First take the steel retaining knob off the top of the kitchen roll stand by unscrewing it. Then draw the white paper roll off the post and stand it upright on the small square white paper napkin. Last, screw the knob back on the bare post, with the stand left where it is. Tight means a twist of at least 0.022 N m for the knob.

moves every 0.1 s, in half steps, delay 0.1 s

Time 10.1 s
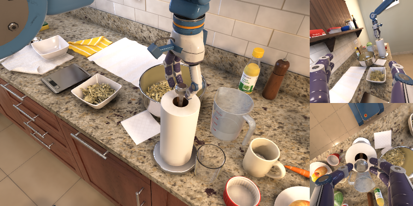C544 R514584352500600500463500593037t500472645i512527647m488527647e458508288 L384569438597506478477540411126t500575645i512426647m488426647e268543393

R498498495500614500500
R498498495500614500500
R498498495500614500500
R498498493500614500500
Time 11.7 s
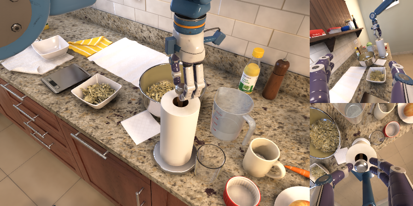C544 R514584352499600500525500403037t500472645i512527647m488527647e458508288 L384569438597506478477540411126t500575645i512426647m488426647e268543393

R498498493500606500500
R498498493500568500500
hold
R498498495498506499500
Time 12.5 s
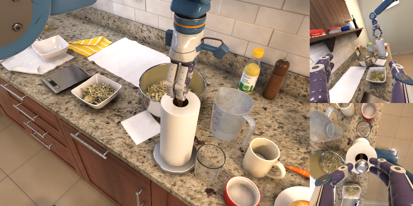C544 R514584352499600500456499410037t500472645i512527647m488527647e458508288 L384569438597506478477540411126t500575645i512426647m488426647e268543393

Rt500505500i500494500m500495500
hold
Ri500494500m500495500
Rt500504500i500494500m500495500
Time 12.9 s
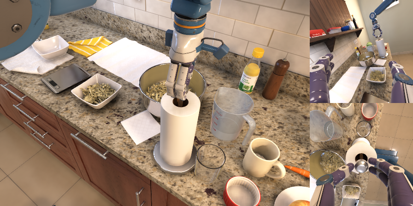C544 R514584352499600500456499410031t500475645i512523647m488524647e458508288 L384569438597506478477540411126t500575645i512426647m488426647e268543393

Rt500499500i500494500m500495500
Rt500499500i500499499m500495500
R498498493500494500500t500503499i500497498m500499499
R498498495500454500500t500510498i500494498m500496499
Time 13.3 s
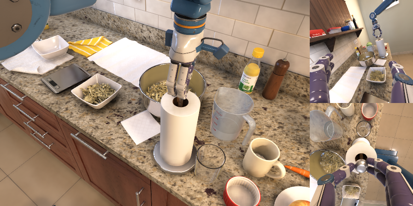C544 R514584352499600500456499410027t500475646i512520647m488520647e458508288 L384569438597506478477540411126t500575645i512426647m488426647e268543393

R498498495500412500500t500514496i500491497m500494497
R498498495500392500500t500511497i500492498m500494498
R498498493500388500500t500511496i500491497m500492497
R498498493500388500500t500512496i500490497m500491497
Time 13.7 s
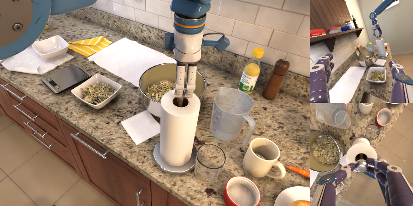C544 R514584352499600499507499400024t500478645i512519647m488519646e458508289 L384569438597506478477540411126t500575645i512426647m488426647e268543393

R498498493500384500500i500489497
R498498493502384501500i500490497
R498498493502386501500t500513495
R498498493500386500500
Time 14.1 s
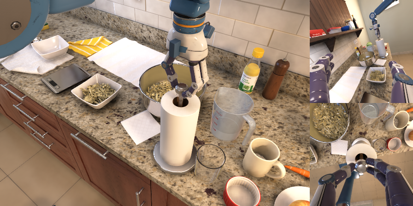C544 R514584352500600499578500437023t500478645i512519646m488519646e458508289 L384569438597506478477540411126t500575645i512426647m488426647e268543393

R498498493500386500500
R498498493500388500500
R500498494500388500500
R500498494500386500500
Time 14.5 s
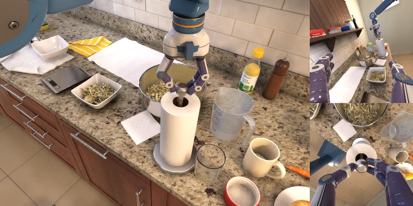C544 R514584352500600499599500515023t500478645i512519646m488519646e457508288 L384569438597506478477540411126t500575645i512426647m488426647e268543393

R500498494500388500500
R500498494500386500500
R500498494500388500500
R500498494500388500500
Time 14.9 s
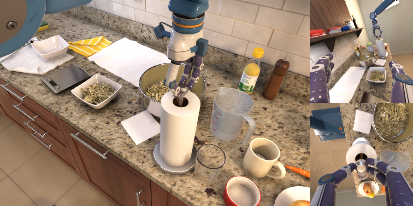C544 R514583352500600500556500583023t500478645i512519646m488519646e457508288 L384569438597506478477540411126t500575645i512426647m488426647e268543393

R499498496500388500500
R499498496500388500500
R499498496500386500500
R499498496500386500500
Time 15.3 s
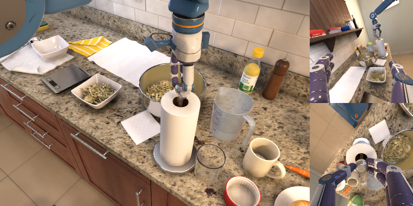C544 R514583352500600500477500597023t500478645i512519646m488519646e457508288 L384569438597506478477540411126t500575645i512426647m488426647e268543393

R499498496500386500500
R499498496500384500500
R499498496500388500500
R498498495500386500500
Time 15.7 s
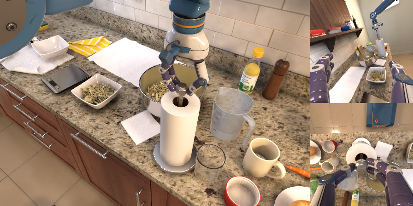C544 R514583352500600500413500549023t500479645i512519646m488519646e457508288 L384569438597506478477540411126t500575645i512426647m488426647e268543393

R498498495500388500500
R498498495500386500500
R498498495500394500500
R498498495500434500500
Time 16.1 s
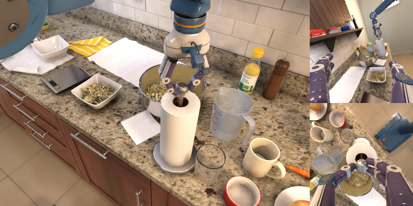C544 R514583352500600500405500469023t500479645i512519646m488519646e458508288 L384569438597506478477540411126t500575645i512426647m488426647e268543393

R498498495500474500500
hold
hold
R498498495500504500500t500509497i500493498m500494498
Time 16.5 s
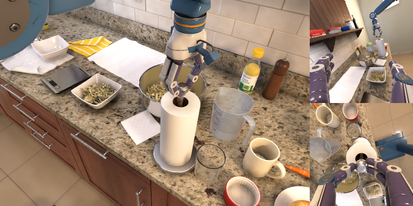C544 R514583352499600500419500441023t500479645i512519647m488519646e458508288 L384569438597506478477540411126t500575645i512426647m488426647e268543393

R498498495500508500500t500503499i500497499m500498499
R498498495500510500500t500499500i500501500m500501500
R498498495500518500500t500497500i500503500m500503500
R498498495500552500500t500495500i500505500m500505500
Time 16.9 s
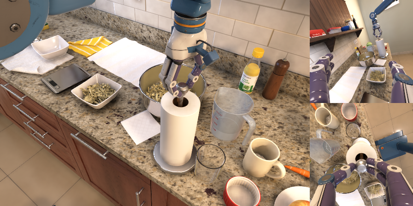C544 R514583352499600500417500445025t500478645i512520647m488520646e458508288 L384569438597506478477540411126t500575645i512426647m488426647e268543393

R496498494500586500500t500494500i500507500m500506500
R496498494500606500500t500497500
R498498493500608500500i500503500
R498498493498610499500
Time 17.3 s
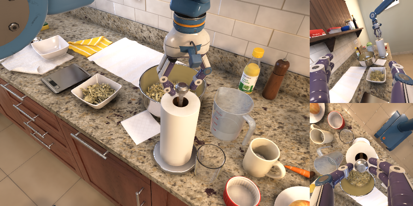C544 R514583352499600501400499494037t500472645i512526647m488525646e458508288 L384569438597506478477540411126t500575645i512426647m488426647e268543393

R498500493498608499500
R498500495500610500500
R498498495500612500500
R498498493500608500500
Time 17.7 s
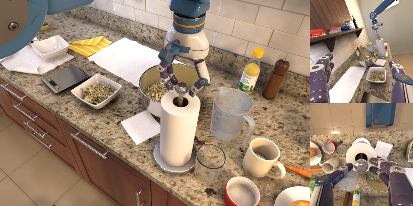C544 R514583352500600500426500567037t500472645i512527647m488527646e457508288 L384569438597506478477540411126t500575645i512426647m488426647e268543393

R498498493500610500500
R498498495500608500500
R496498494500610500500
R496498494500610500500
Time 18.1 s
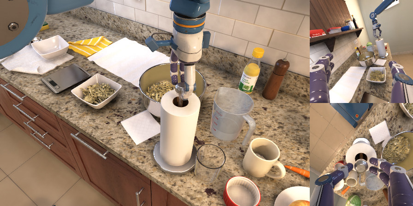C544 R514583352500600500495500600037t500472645i512527647m488527646e457508288 L384569438597506478477540411126t500575645i512426647m488426647e268543393

R498498493500610500500
R498498493498610499500
R498498493498610499500
R498498495501608498500
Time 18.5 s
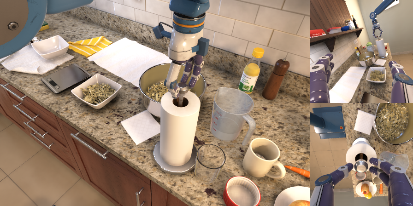C544 R514583352500600500567500574037t500472645i512527647m488527646e457508288 L384569438597506478477540411126t500575645i512426647m488426647e268543393

R498498495501608498500
R498498495500608500500
R498498495500610500500
R498500495500610500500
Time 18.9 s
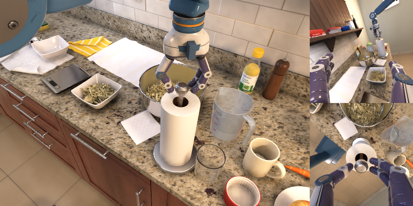C544 R514583352500600499600500505037t500472645i512527647m488527646e457508289 L384569438597506478477540411126t500575645i512426647m488426647e268543393

R498500495500604500500
R496498492500564500500
R496498492500526500500
hold
